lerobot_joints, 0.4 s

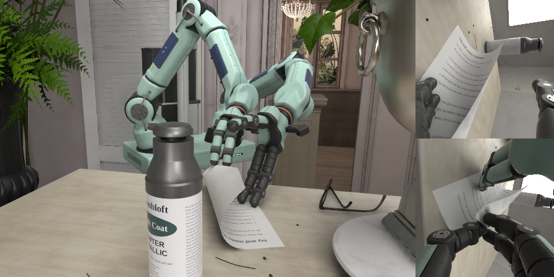R joints -57 47 -47 116 108 -50 -31, 662 -247 69, 61 -65 -46, 37 -29 89, 0, tips 0 -8 177, 15 6 179, -15 7 179. L joints -8 66 33 65 16 20 97, 786 -276 99, 37 -85 -37, 14 -34 93, 152, tips 0 92 177, 15 -90 178, -15 -90 178. Torso joints 426. Camera 1300 -670 294, -84 50 -22, 51 86 0
{"right_j1.pos": -57.3, "right_j2.pos": 47.0, "right_j3.pos": -47.2, "right_j4.pos": 116.3, "right_j5.pos": 107.8, "right_j6.pos": -49.6, "right_j7.pos": -31.4, "right_grip.pos": 0, "right_thumb_x.pos": 0.0, "right_thumb_y.pos": -7.7, "right_thumb_z.pos": 177.4, "right_index_x.pos": 15.2, "right_index_y.pos": 5.9, "right_index_z.pos": 178.9, "right_middle_x.pos": -15.2, "right_middle_y.pos": 6.8, "right_middle_z.pos": 178.6, "left_j1.pos": -7.7, "left_j2.pos": 66.4, "left_j3.pos": 32.9, "left_j4.pos": 64.6, "left_j5.pos": 16.0, "left_j6.pos": 19.7, "left_j7.pos": 96.9, "left_grip.pos": 100, "left_thumb_x.pos": 0.0, "left_thumb_y.pos": 92.1, "left_thumb_z.pos": 176.6, "left_index_x.pos": 15.2, "left_index_y.pos": -90.3, "left_index_z.pos": 178.1, "left_middle_x.pos": -15.2, "left_middle_y.pos": -90.4, "left_middle_z.pos": 177.6, "t1.pos": 426.4}

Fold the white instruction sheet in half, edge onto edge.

{"right_j1.pos": -53.8, "right_j2.pos": 51.6, "right_j3.pos": -41.4, "right_j4.pos": 110.8, "right_j5.pos": 115.1, "right_j6.pos": -56.2, "right_j7.pos": -54.5, "right_grip.pos": 0, "right_thumb_x.pos": 0.0, "right_thumb_y.pos": 3.3, "right_thumb_z.pos": 172.3, "right_index_x.pos": 15.2, "right_index_y.pos": -2.9, "right_index_z.pos": 174.9, "right_middle_x.pos": -15.2, "right_middle_y.pos": -1.6, "right_middle_z.pos": 175.1, "left_j1.pos": -7.4, "left_j2.pos": 66.8, "left_j3.pos": 33.1, "left_j4.pos": 64.5, "left_j5.pos": 16.0, "left_j6.pos": 19.7, "left_j7.pos": 96.6, "left_grip.pos": 100, "left_thumb_x.pos": 0.0, "left_thumb_y.pos": 92.2, "left_thumb_z.pos": 176.6, "left_index_x.pos": 15.2, "left_index_y.pos": -95.3, "left_index_z.pos": 176.1, "left_middle_x.pos": -15.2, "left_middle_y.pos": -99.4, "left_middle_z.pos": 174.6, "t1.pos": 426.1}
